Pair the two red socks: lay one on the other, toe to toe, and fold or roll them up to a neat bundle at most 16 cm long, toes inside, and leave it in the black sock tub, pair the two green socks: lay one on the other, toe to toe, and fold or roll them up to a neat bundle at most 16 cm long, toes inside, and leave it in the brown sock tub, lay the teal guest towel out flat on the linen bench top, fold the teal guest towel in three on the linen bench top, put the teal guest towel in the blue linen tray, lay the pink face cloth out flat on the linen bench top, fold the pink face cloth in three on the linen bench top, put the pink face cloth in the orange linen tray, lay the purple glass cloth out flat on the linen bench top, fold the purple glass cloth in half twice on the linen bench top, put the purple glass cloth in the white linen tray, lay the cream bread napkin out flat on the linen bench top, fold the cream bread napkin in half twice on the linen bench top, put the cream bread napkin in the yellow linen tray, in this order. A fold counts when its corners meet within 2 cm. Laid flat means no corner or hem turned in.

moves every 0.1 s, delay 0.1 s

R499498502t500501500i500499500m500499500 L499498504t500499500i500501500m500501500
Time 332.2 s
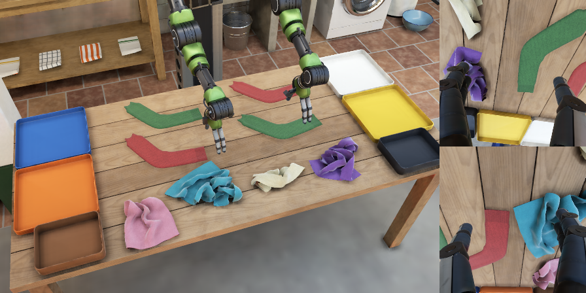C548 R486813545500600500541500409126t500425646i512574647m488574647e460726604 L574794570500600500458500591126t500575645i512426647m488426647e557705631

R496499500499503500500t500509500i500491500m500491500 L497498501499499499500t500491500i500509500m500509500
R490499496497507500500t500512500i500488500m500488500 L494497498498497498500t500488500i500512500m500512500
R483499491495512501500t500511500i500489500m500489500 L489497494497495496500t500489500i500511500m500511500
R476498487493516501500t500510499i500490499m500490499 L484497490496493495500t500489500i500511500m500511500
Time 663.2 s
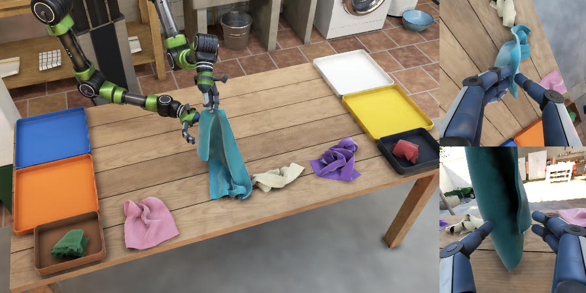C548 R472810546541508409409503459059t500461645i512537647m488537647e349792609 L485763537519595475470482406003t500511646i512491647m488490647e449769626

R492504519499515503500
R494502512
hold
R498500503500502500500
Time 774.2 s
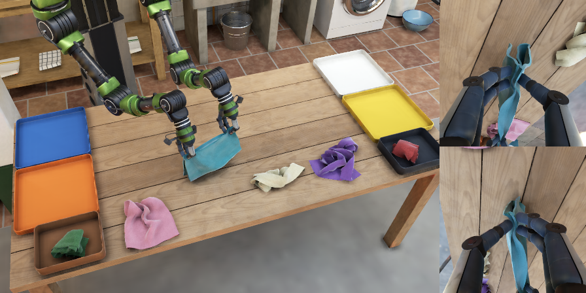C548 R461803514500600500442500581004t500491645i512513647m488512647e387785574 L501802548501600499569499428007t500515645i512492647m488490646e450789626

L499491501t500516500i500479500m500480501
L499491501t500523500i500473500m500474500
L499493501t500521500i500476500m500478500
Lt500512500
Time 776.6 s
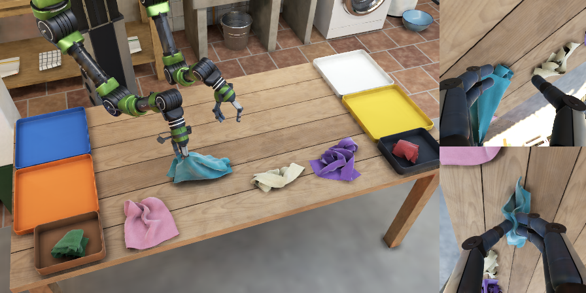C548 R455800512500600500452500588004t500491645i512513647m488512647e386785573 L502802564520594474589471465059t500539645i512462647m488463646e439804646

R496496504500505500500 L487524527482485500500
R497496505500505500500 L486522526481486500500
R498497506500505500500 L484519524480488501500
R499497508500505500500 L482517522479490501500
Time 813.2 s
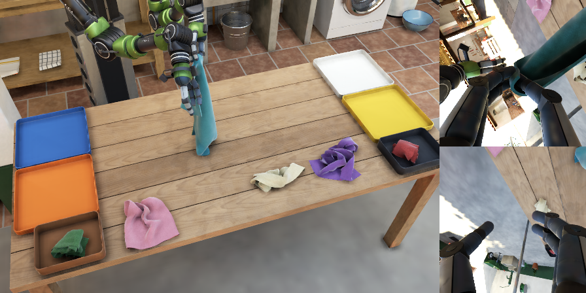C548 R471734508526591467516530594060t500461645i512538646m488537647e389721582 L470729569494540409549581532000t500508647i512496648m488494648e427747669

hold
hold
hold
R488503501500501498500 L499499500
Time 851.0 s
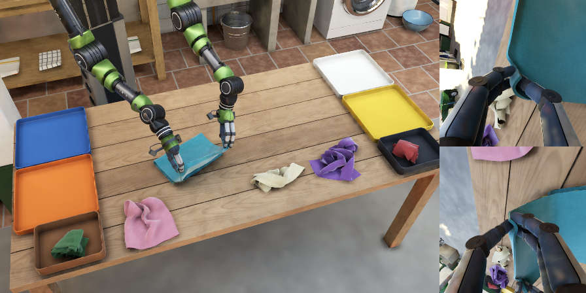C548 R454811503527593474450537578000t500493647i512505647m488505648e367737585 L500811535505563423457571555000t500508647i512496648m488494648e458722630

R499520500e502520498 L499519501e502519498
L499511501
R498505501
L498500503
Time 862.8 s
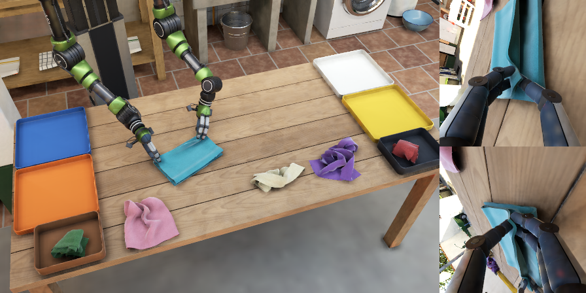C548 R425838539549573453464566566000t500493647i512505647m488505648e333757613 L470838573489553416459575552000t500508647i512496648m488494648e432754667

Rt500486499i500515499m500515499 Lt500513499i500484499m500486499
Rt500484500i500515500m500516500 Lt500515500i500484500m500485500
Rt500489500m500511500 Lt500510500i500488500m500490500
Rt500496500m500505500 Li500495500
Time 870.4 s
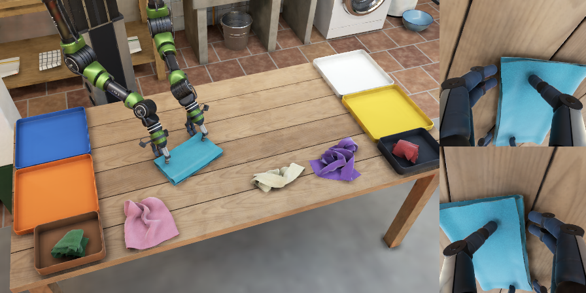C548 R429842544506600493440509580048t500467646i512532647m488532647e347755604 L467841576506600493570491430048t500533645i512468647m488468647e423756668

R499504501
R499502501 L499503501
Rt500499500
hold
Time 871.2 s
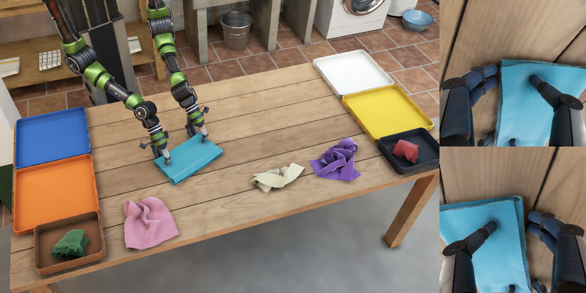C548 R429844544506600494440509580049t500467645i512532647m488532647e348755604 L467844576506600493570491429049t500534645i512468647m488468647e424755667

Rt500504500i500496500m500495500 Lt500496500i500504500m500504500
R500501499t500505500i500495500 L500501500t500495500i500505500m500505500
R501501498i500495500m500495500 L501501499i500505500m500505500
R502501498t500505500i500495500m500494500 L502501499t500495500i500505500m500505500
R502501498t500505500i500495500m500494500 L502501498t500495500i500505500m500505500
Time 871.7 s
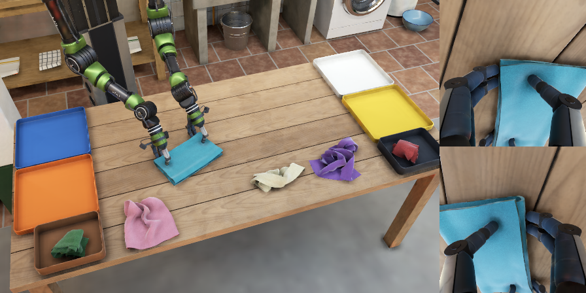C548 R430844544506600493440509580042t500469645i512528647m488528647e349755603 L467844576506600493570491430042t500531645i512472647m488472647e424755667

R502500498t500505500i500495500m500494500 L502501498t500495500i500505500m500505500
R502500497t500505500i500495500m500494500 L502501498t500495500i500505500m500505500
R502501497t500505500i500495500m500494500 L502501498t500495500i500505500m500505500
R502501497t500505500i500495500m500494500 L502502498t500496500i500505500m500505500
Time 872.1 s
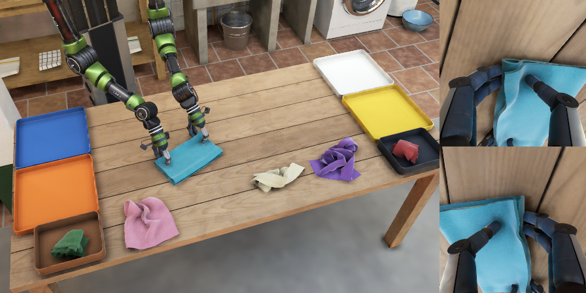C548 R431843543506600493441509580031t500474645i512523647m488522647e350754603 L468843575506600493570491430032t500527645i512477647m488477647e424755665

R502501498t500505500i500495500m500494500 L502502498t500496500i500505500m500506500
R503501498t500505500i500494500m500493499 L502502498t500496500i500505500m500506500
R503501497t500505500i500494500m500492499 L502502497t500496501i500505500m500506500
R503501497t500500499i500493499m500492499 L502501497t500496501i500506500m500506500
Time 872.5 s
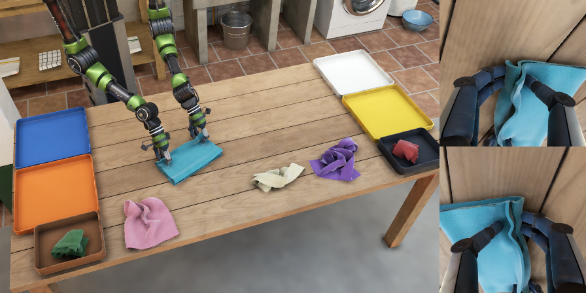C548 R431843542506600493440509580025t500478646i512520647m488518648e351754602 L469843574506600493570491430023t500522645i512482647m488482647e425755664

Rt500499500i500492499m500493499 Lt500496500i500506499m500507499
Ri500493499m500493499 Lt500495500i500506499m500507499
Ri500494499m500493499 Lt500495500i500506500m500507499
Ri500494499m500493499 Lt500501500i500506500m500507499
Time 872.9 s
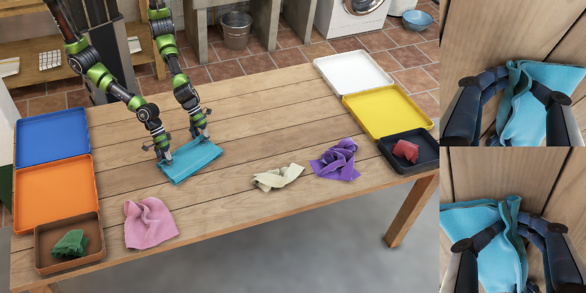C548 R432843541506600494440509580018t500478645i512514647m488512647e352753601 L470843573506600493570491430014t500518645i512487647m488486647e426754663

Ri500494500m500493499 Lt500501500i500507499m500508499
Rm500493499 Li500508499m500508499
Ri500494500m500493499 Li500508499m500508499
Ri500493499m500493499 Li500508499m500509499
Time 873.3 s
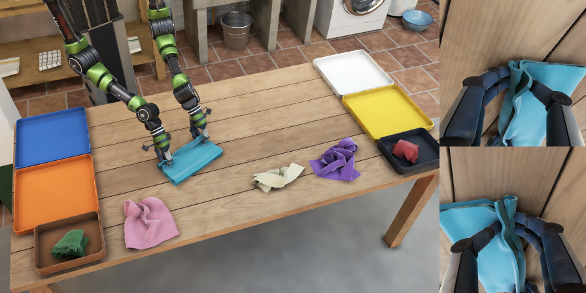C548 R432843541506600494440509580015t500477646i512509647m488508648e352753601 L470843573506600493570491430012t500520646i512491648m488490648e426754663

Ri500493499m500493499 Li500504498m500505498
Ri500497499m500496499 Lt500494498i500507496m500507496
Rt500506498i500495497m500494497 Lt500490497i500509496m500509496
Rt500510497i500493497m500492496 Lt500490497i500510496m500510496
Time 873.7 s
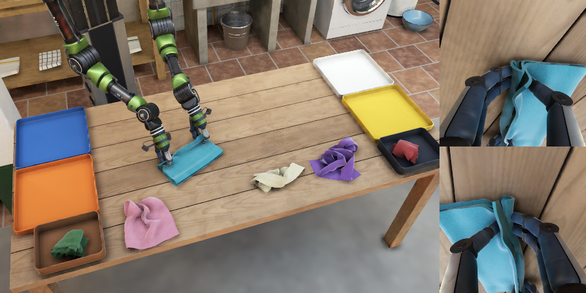C548 R432843541506600494440509580013t500476646i512506648m488505648e352753601 L470843573506600493570491429010t500520646i512493648m488492648e426754663

Rt500510497i500493497m500492496 Lt500490497m500509496
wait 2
R498500500
R498499500 L500501502
L500500502
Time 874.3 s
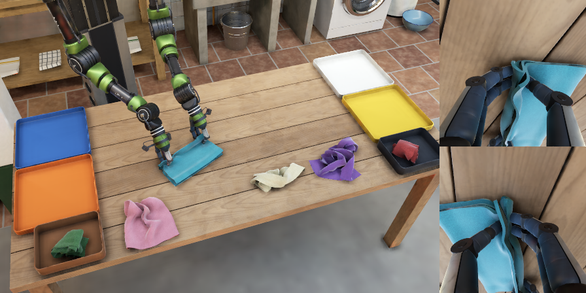C548 R433843541506600494440509580008t500478645i512503646m488503647e352753601 L470843573506600493570491430009t500520645i512494648m488493648e426754663

R498499500 L500499502
R498497500 L499498502
R498495500 L499495502
R498491501 L499491502
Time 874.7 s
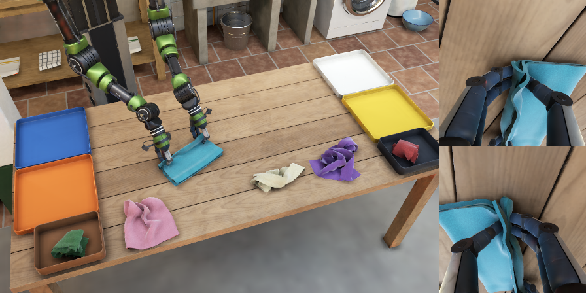C548 R432842541506600494440508580008t500479645i512503646m488503647e352754601 L470843573505600493570491429009t500520645i512494648m488493647e425755663

R499488501 L499488502
R499486501 L500486501
R500486501 L500486501
R500488501 L500488500
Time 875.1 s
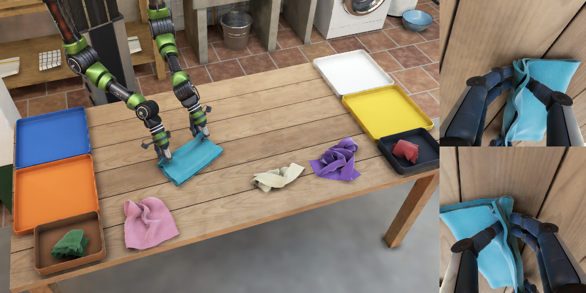C548 R432839541506600494440508580007t500479645i512503646m488503647e351754602 L470839573505600493570492429008t500520645i512495647m488494647e425755665

R500491500 L500491501
R500494500
L499497501
hold
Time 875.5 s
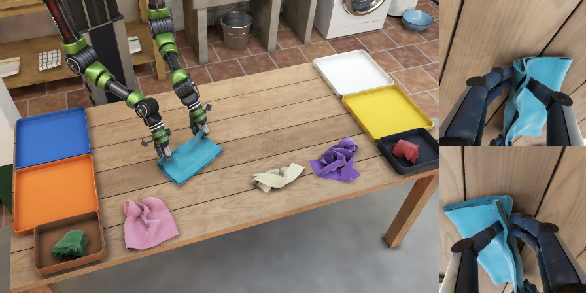C548 R432836541506600494440508580007t500479645i512503646m488503647e350754603 L470837573505600494570492429008t500520645i512495647m488494647e424755666

hold
hold
R501494498 L502494498499500499500
R504488495 L505487495
R507479490499500499500 L508479491498500498500
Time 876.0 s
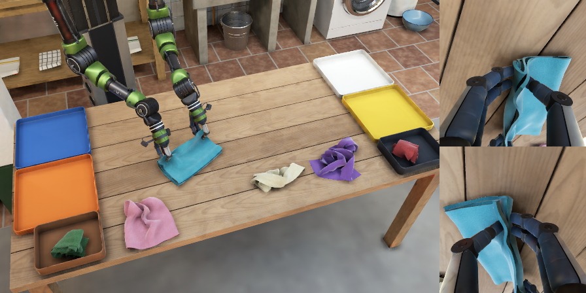C548 R433836540505600494440508580007t500479645i512503646m488503647e350754603 L470836573506600493570491429008t500520645i512495647m488494647e424755666

R510473487498500498500 L510473489
R511470486497500498500 L511469487498500498500
R512468486497500498500 L512468487498500498500
R511468486498500498500 L512467487497500498500
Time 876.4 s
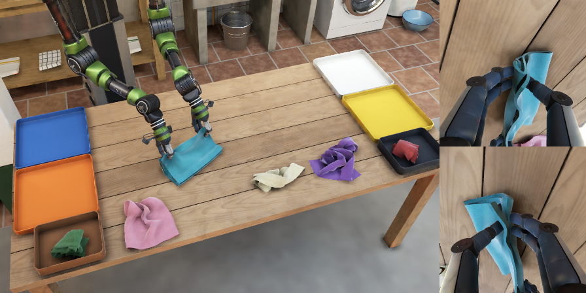C548 R436827536507599492440511580007t500479645i512503646m488503647e351754601 L473828569507599491570489430008t500520645i512495647m488494647e425755665

R511467486498500498500 L512467488497500498500
R510466486497500498500 L511466488497500498500
R510466487497500498500 L511466487497500497500
R510465488497500497500 L511466488497500497500i500507497
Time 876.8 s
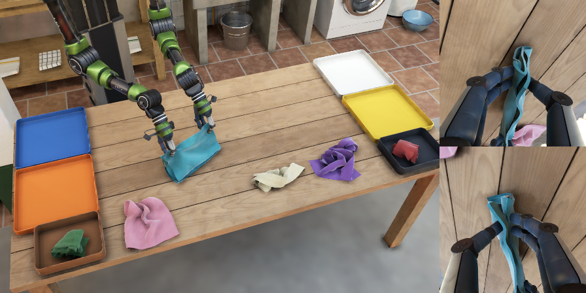C548 R440817532509599489441514579007t500479645i512503646m488503647e353753600 L477817564509599488570485430008t500520645i512495647m488494647e426754663

R510466489497500497500 L510466488497500497500
R509468489497500498500 L510468489
R508471490497500498500 L508470490498500498500
R507475492 L507476493498500498500
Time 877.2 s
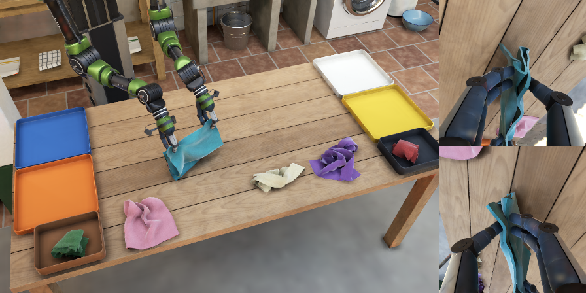C548 R443807528512598486441518579007t500479645i512503646m488503647e354753599 L481807560512598485569481430008t500520646i512495647m488494647e427754661

R505480494498500498500 L505481495
L503488497
L501493499
R500497500
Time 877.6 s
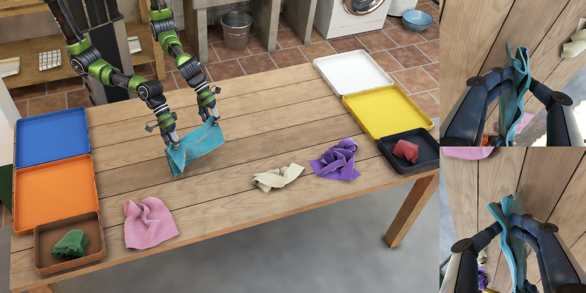C548 R445801526514598484441521578007t500479645i512503646m488503647e356752598 L483801558514598484569479431008t500520646i512495647m488494647e428753659

hold
hold
hold
hold
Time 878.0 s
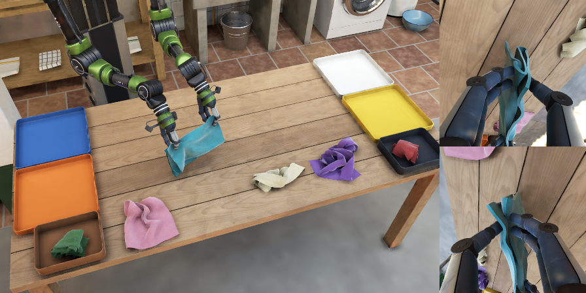C548 R445801526514598484441521578007t500479645i512503646m488503647e356752597 L483801558514598484569479431008t500520646i512495647m488494647e428753659

hold
hold
hold
hold
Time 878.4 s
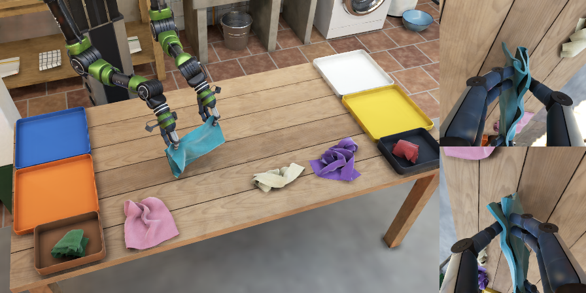C548 R446801526514598484441521578007t500479645i512503646m488503647e356752597 L483801558514598484569479431008t500520646i512495647m488494647e428753659

hold
hold
hold
hold
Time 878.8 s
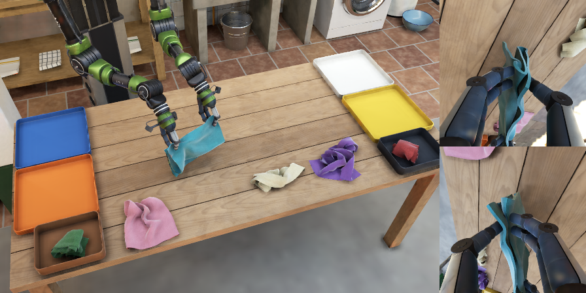C548 R446801526514598484441521578007t500479645i512503646m488503647e356752597 L483801558514598484569479431008t500520646i512495647m488494647e428753659

hold
hold
hold
hold
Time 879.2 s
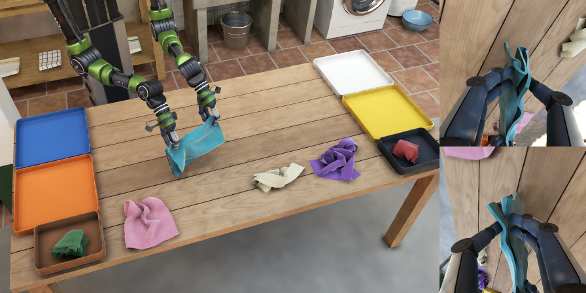C548 R445801526514598484441521578007t500479645i512503646m488503647e356752597 L483801558514598484569479431008t500520646i512495647m488494647e428753659

hold
hold
hold
hold
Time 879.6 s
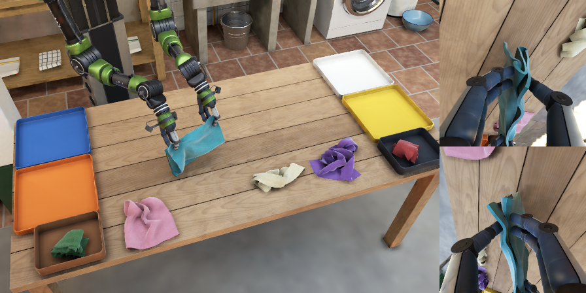C548 R445801526514598484441521578007t500479645i512503646m488503647e356752597 L483801558514598484569479431008t500520646i512495647m488494647e428753659

hold
hold
hold
hold
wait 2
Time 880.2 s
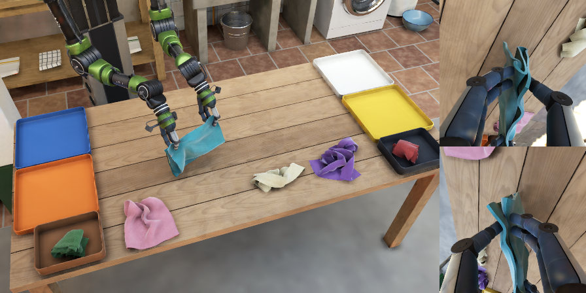C548 R445801526514598484441521578007t500479645i512503646m488503647e356752597 L483801558514598484569479431008t500520646i512495647m488494647e428753659

hold
B499500499
B495497493
B487494481
B478490468
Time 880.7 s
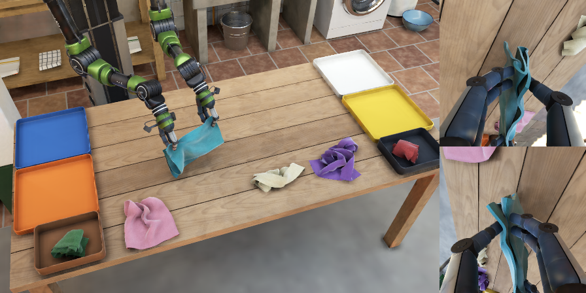C548 R443801525513598484443521579007t500479645i512503646m488503647e354752598 L480801557513598484568479430008t500520646i512495647m488494647e427753659

B470486457
B464483447
B458481438
B453479432
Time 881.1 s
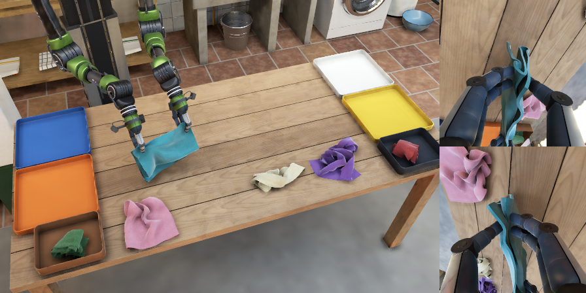C548 R408801523511598482454521587007t500479645i512503646m488503647e334752606 L449801549511598482557479421008t500520646i512495647m488494647e414753658

B449478428
B448478425
B449478425
L500499502499500500500 B450478428
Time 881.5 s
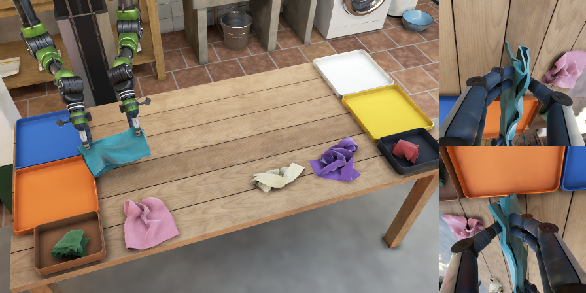C548 R354801528507598480475521594007t500479645i512503646m488503647e302752626 L401801545507598480538479410008t500520646i512495647m488494647e391753658

B453479433
B458482439
B464484447
B472487458
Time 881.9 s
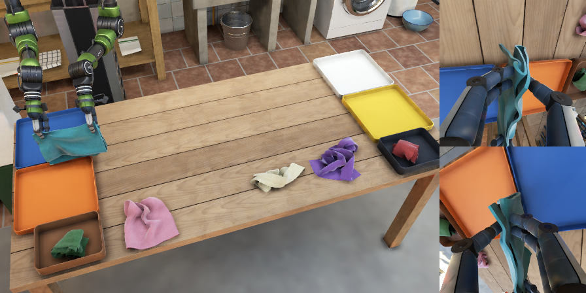C548 R308801544503598479494521598007t500479645i512503646m488503647e276752650 L357801551503598478520478404008t500520646i512495647m488494647e370753664

B480490470
R502500499 B488494482
hold
hold
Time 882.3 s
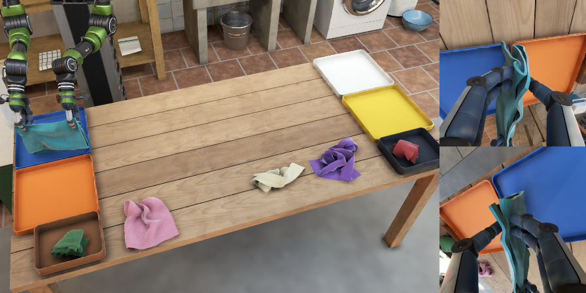C548 R291800553502598479502521598007t500479645i512503646m488503647e265752663 L340801555501598478512478403008t500520646i512495647m488494647e360753668

hold
L501499501
hold
hold
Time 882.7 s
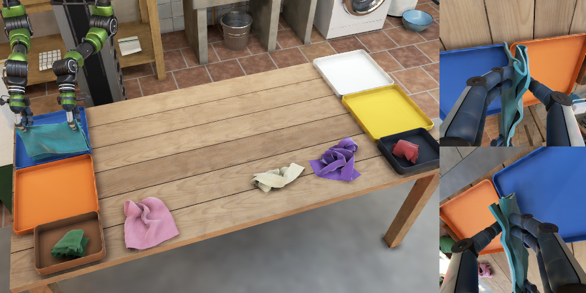C548 R292801551501598479502521598007t500479645i512503646m488503647e265752663 L341801554501598479512479403008t500520646i512495647m488494647e360753668

hold
hold
hold
hold
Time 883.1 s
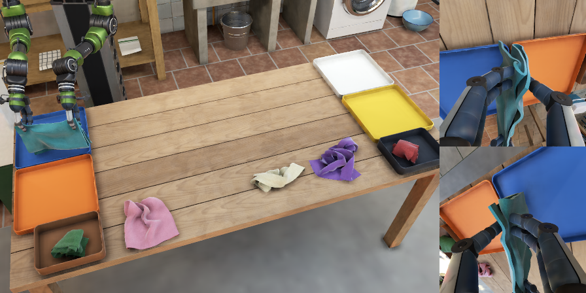C548 R292801552501598479502521598007t500479645i512503646m488503647e265752664 L341801555501598478512478403008t500520646i512495647m488494647e360753668

hold
hold
hold
hold
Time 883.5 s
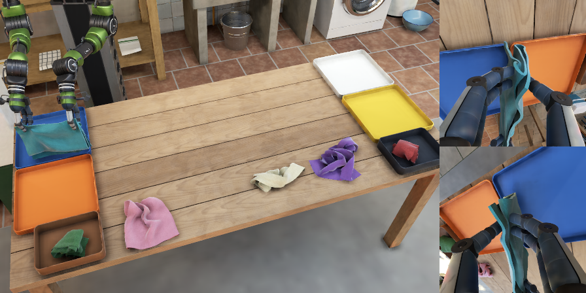C548 R292801552501598479502521598007t500479645i512503646m488503647e265752664 L341801555501598478512478403008t500520646i512495647m488494647e360753668

hold
hold
hold
hold
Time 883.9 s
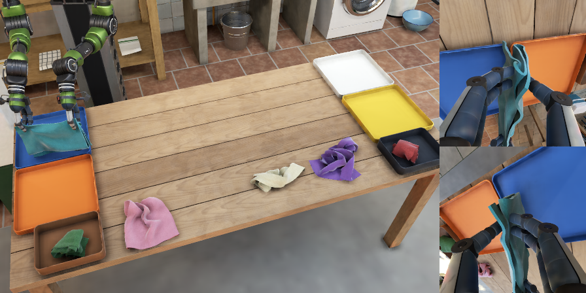C548 R292801552501598479502521598007t500479645i512503646m488503647e265752664 L341801555501598478512478403008t500520646i512495647m488494647e360753668

hold
hold
hold
hold
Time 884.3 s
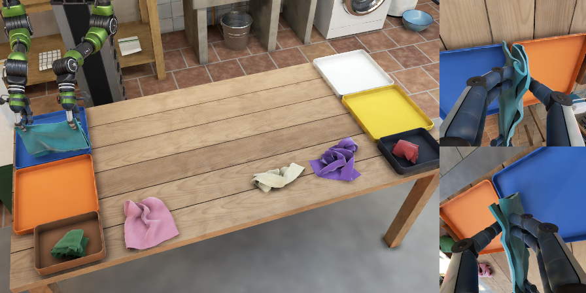C548 R292801552501598479502521598007t500479645i512503646m488503647e265752664 L341801555501598478512478403008t500520646i512495647m488494647e360753668

hold
hold
hold
hold
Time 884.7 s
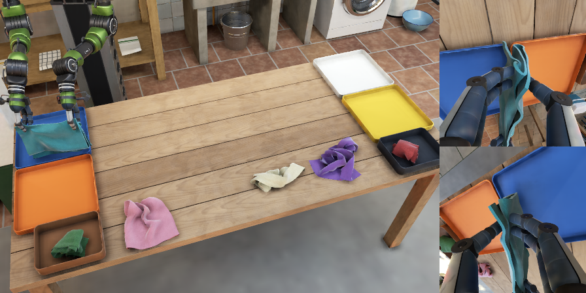C548 R292801552501598479502521598007t500479645i512503646m488503647e265752664 L341801555501598478512478403008t500520646i512495647m488494647e360753668

hold
hold
hold
hold
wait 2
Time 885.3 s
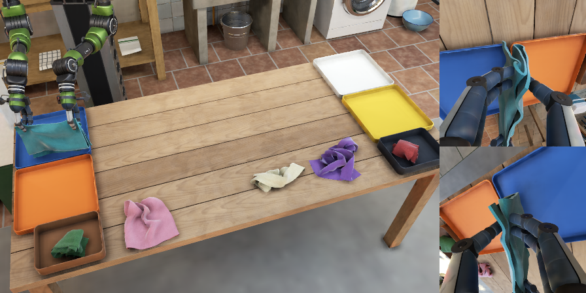C548 R292801552501598479502521598007t500479645i512503646m488503647e265752664 L341801555501598478512478403008t500520646i512495647m488494647e360753668

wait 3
R498499496 L497499501500498501500
R496499490500499501500 L494500500500496501500
R494501482499497502500 L490501500499493502500
R491503477499496502500 L487503500499491503500
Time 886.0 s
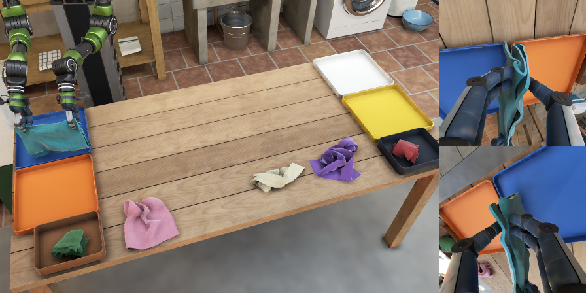C548 R291801551501598479501521598007t500479645i512503646m488503646e265752663 L340801555501598479514479403008t500520646i512495647m488494647e360753668

R490507476499495503500 L484506502499487505500
R489510478498494503500 L484510505499485505500
R492515487498495502500 L487515509498487504500
R494520498498496501500 L490521513498491503500
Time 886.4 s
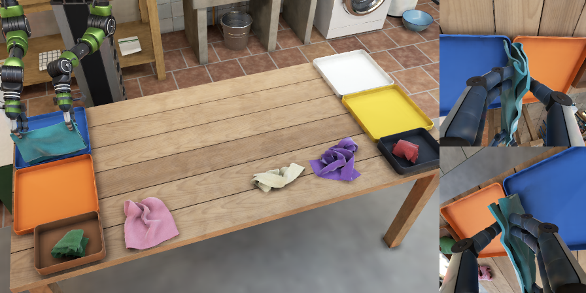C548 R289803543499598478496522598007t500479645i512503646m488503646e266749656 L336803555499597478527479406008t500520646i512495647m488494647e358753667

R495524508 L493524515
R495526514 L495526516499498501500
R495525517498500500500 L496525516498499500500
R494525518498500500500 L496525517
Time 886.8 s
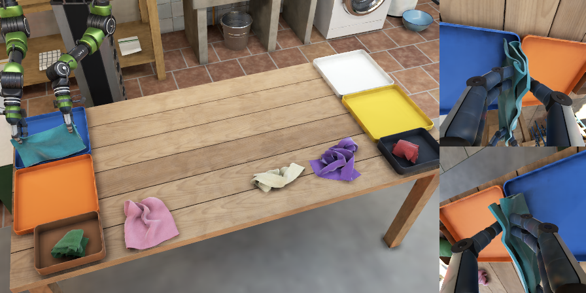C548 R287810543499597477492523597007t500479645i512503646m488503646e265750657 L333810559499597476535478409008t500519646i512495647m488494647e358753669

R493524521498500500500 L495525520
R493522522498500500500 L494523522498500500500
R492521524497500499500 L493521524
R492519525 L492520525498500499500
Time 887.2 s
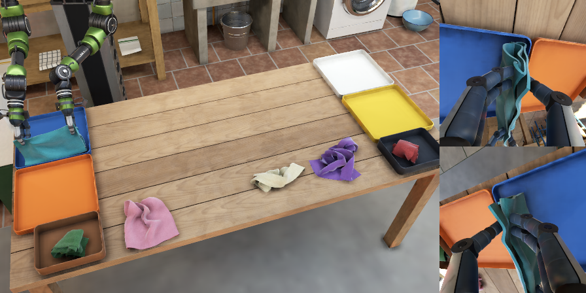C548 R285818549499597475492525597007t500479645i512503646m488503646e263752663 L331818564499597474535476409008t500520646i512495647m488494647e358755674

R492519526 L492519525498499499500
R492519526498500500500 L492519526
R492519525 L492518526
R492519526 L492518527499500500500
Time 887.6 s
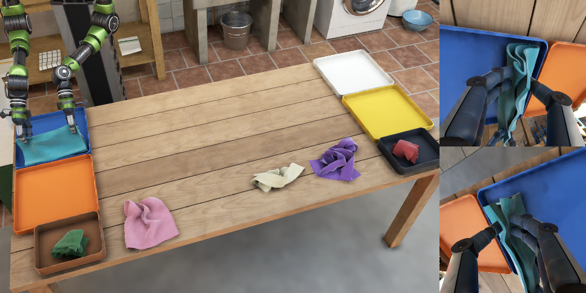C548 R282824557500596473492527596007t500479645i512503646m488502646e261754671 L329825572500596472535474410008t500520646i512495647m488494647e359756679

R492518526 L493518527
R492517527 L493517528
R492517527 L493517528499500500500
R492517527499499500500 L492516527
